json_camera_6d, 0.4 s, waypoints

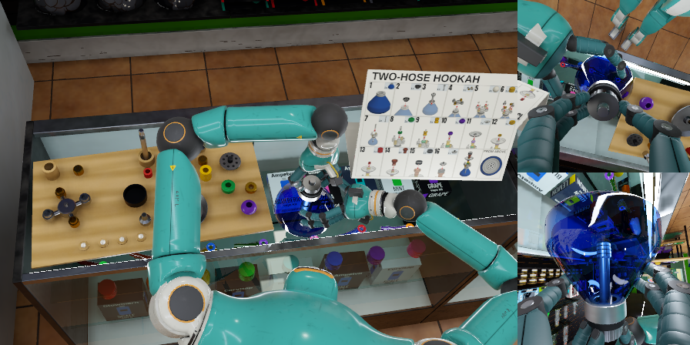R 131 62 1283, -89 -5 45, -31 80 -51, 93, tips 0 -53 146, 12 63 147, -12 50 147. L 124 24 1227, -6 53 85, -92 31 -26, 38, tips 0 29 145, 12 -27 146, -12 -26 146. Base. Camera 1190, 7 -53 -84
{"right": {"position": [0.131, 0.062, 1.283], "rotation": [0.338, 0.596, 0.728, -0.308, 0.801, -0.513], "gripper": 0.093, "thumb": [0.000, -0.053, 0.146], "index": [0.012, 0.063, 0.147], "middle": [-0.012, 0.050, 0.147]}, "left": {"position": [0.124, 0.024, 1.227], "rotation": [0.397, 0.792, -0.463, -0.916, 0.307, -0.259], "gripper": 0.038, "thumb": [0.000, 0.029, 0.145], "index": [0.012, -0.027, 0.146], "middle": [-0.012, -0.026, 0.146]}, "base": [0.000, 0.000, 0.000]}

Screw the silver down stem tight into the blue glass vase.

{"right": {"position": [0.130, 0.066, 1.288], "rotation": [0.349, 0.596, 0.723, -0.300, 0.802, -0.516], "gripper": 0.079, "thumb": [0.000, -0.034, 0.146], "index": [0.012, 0.049, 0.150], "middle": [-0.012, 0.035, 0.147]}, "left": {"position": [0.125, 0.026, 1.228], "rotation": [0.386, 0.793, -0.471, -0.920, 0.294, -0.259], "gripper": 0.055, "thumb": [0.000, 0.036, 0.145], "index": [0.012, -0.035, 0.146], "middle": [-0.012, -0.037, 0.146]}, "base": [-0.001, 0.000, 0.001]}
